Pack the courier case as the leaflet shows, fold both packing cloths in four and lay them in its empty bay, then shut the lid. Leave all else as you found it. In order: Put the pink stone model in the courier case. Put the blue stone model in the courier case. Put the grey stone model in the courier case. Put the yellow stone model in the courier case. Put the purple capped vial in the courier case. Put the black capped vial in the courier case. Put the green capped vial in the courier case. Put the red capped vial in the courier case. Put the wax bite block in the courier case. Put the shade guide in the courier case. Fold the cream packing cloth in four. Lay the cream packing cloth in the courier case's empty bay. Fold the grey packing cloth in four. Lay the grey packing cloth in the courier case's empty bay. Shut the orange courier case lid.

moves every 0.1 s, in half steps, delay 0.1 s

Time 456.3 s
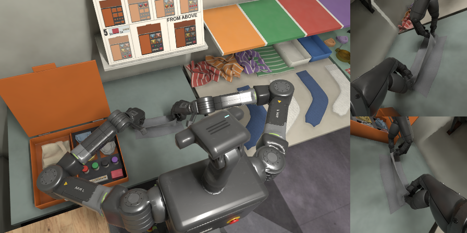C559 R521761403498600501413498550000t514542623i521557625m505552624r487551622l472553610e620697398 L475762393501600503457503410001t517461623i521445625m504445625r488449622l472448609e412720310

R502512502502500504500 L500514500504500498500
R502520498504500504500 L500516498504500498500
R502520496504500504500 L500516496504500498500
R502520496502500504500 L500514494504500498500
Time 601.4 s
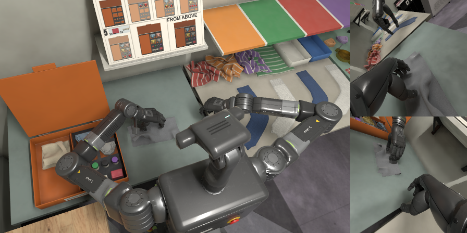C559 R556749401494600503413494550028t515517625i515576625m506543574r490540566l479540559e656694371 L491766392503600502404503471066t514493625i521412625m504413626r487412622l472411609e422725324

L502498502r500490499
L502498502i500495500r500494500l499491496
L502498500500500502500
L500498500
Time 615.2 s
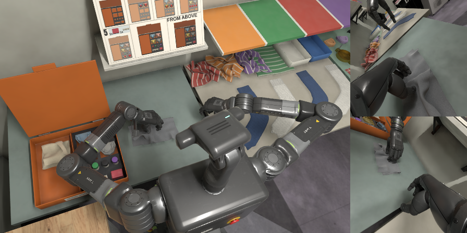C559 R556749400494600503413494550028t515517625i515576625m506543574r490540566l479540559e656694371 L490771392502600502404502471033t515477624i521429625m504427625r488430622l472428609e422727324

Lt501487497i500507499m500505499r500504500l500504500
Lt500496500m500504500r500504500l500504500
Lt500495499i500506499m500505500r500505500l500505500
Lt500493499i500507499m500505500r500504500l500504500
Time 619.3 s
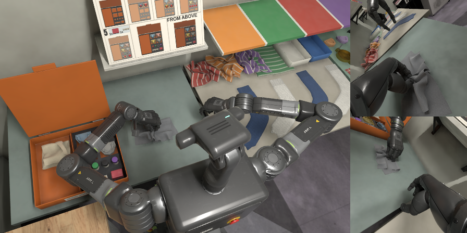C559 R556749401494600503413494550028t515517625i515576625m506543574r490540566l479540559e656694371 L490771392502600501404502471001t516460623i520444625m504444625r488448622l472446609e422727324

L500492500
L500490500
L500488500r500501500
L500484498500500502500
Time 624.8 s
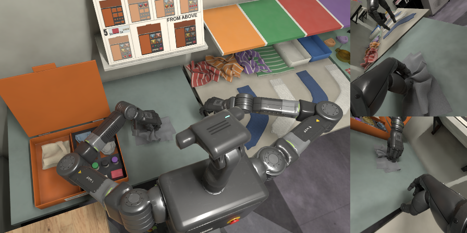C559 R556749401494600503413494550028t515517625i515576625m506543574r490540566l479540559e656693371 L490772392502600501404502471004t516460622i521442624m504441624r488443621l472441609e423726324

Lt499518502i501486501m500488501r500487500l500490500
Lt500516502i501488501m500490501l500492500
Lt500512501i501492500m500496500l500495500
Lt500510501i500495500
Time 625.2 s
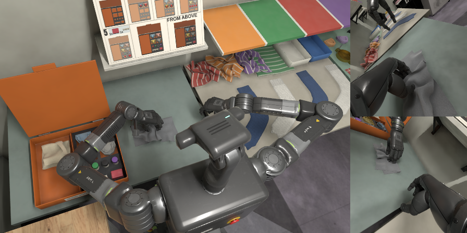C559 R556749401494600503413494550028t515517625i515576625m506543574r490540566l479540559e656693371 L490771392502600501404502471032t515476624i521428625m504428625r488428622l472428609e423726324

Li500501500m500501500
Lt500502500i499500500m500499500r500501500l500501500
Lt501489499i500504500m500501500r500503500l500503500
Lt502481497i500507499m500503499
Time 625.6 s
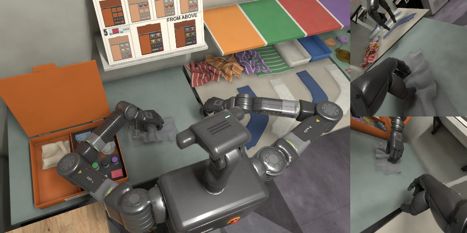C559 R556749401494600503413494550028t515517625i515576625m506543574r490540566l479540559e656693371 L491771392502600501404502471040t515482624i521425625m504427625r488427622l472426609e423726325

Lt502477495i500509498m500505499
Li500508499m500505499r500502500l500501500
Lt500495499i500504500r500503500l500503500
Lt499504502i500499501m500500501r500501500l501500500
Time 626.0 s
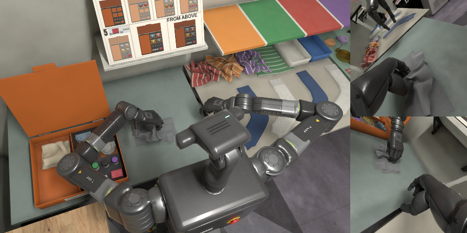C559 R556749401494600503413494550028t515517625i515576625m506543574r490540566l479540559e656693371 L490772392502600501404502471014t516461620i521433624m504431624r488430622l472428609e423727324

Lt499516504i500492501m500493501r500493500l500493500
Lt499525504i500486501m500487501r500487500l500488500
Lt499524503i500485501m500487501r500487500l500490500
Lt500521501i500487500m500489500l500493500
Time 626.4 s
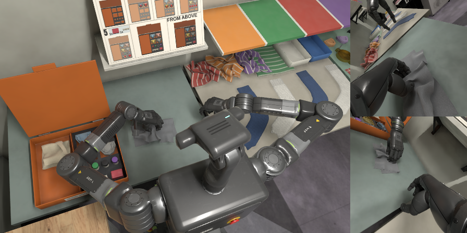C559 R556749401494600503413494550028t515517625i515576625m506543574r490540566l479540559e656693371 L490772392502600501404502471029t515472623i521428625m504426625r488425622l472423610e423726324

Lt500516500i500494500m500496500l500496500
Lt501513499i500499500m500499500
hold
hold
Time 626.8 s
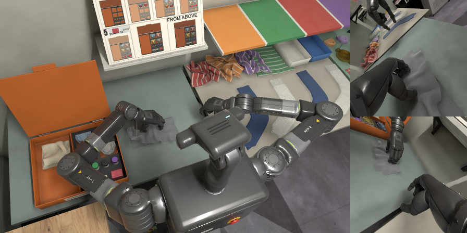C559 R556749401494600503413494550028t515517625i515576625m506543574r490540566l479540559e656693371 L491771392502600501404502471059t514491624i521416625m504417625r488418622l472415609e423726324

Lt501497501i500502500r500502500l500502500
Lt501486501i500506500m500502500r500504500l500505500
Lt501478499i500509500m500504500
Lt501477497i500509499m500505499r500503500
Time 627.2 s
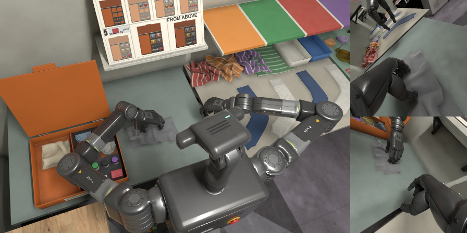C559 R556749400494600503413494550028t515517625i515576625m506543574r490540566l479540559e656693371 L490771392501600501404502471058t515492624i521419625m504418625r488419622l472418610e423726324

Lt501484498i500508499m500506499r500505500l500505500
Lt501494499i500506499m500506499r500508500l500507500
Lt500501501i500504500m500505500r500508500l500507500
Lt500503501m500504501r500507500l500506500
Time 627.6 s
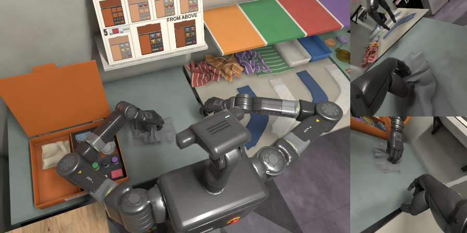C559 R556749401494600503413494550028t515517625i515576625m506543574r490540566l479540559e656693371 L490772392502600501404502471029t516470622i521428624m504425624r488425622l472424610e423726324

Lt500504501
Lr500503500l501504500
Lt500504501m500502500r500503500
Lt500501501i500501500
Lt500496500i500504500m500503500
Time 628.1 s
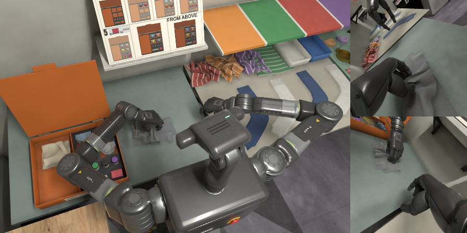C559 R556749401494600503413494550028t515517625i515576625m506543574r490540566l479540559e656693371 L491772392502600501404502471028t516473623i521430625m504429625r488433622l473431610e423726324

L498500498t501491498i500506499m500504499l500501500
L498498498t501490498i500507499m500504499r500501500l500502500
Lt501491498i500506499m500504499r500502500l500503500
L500496498t500495499m500503500r500503500
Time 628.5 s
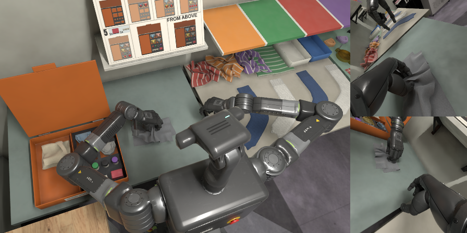C559 R556749401494600503413494550028t515517625i515576625m506543574r490540566l479540559e656693371 L490772392502600501404502471015t516465622i521436624m504433624r488435622l473433610e423726324

Lt500496499i500503500m500503500r500503500l500503500
L500494498i500503500m500503500r500503500l500503500
Lt500497500i500503500m500503500r500503500
L500496498t500497500i500503500m500503500l500503500
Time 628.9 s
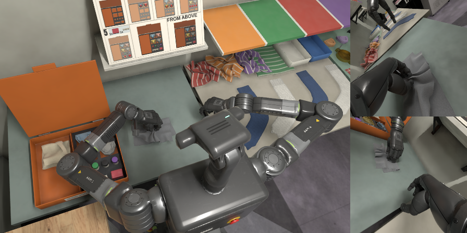C559 R556749401494600503413494550028t515517625i515576625m506543574r490540566l479540559e656693371 L490771392502600501404502471007t517461621i521440624m504437624r488438622l473436610e422726324

L500496498t500497499i500503499m500503500r500503500
Lt500496499i500504499m500503500r500503500l500503500
hold
Lm500502500l500502500
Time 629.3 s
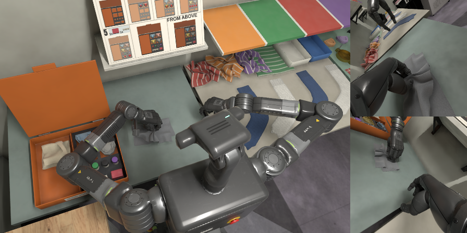C559 R556749401494600503413494550028t515517625i515576625m506543574r490540566l479540559e656693371 L491771392502600501404502471003t517459621i521442624m504440624r488442622l473439610e422726324

Lt500496499i499504499r500502500l500502500
Lm500502499
L500492500
L498488500i500505499m500502500r500501500l500501500
L498484502t500495499m500502500
L498486502
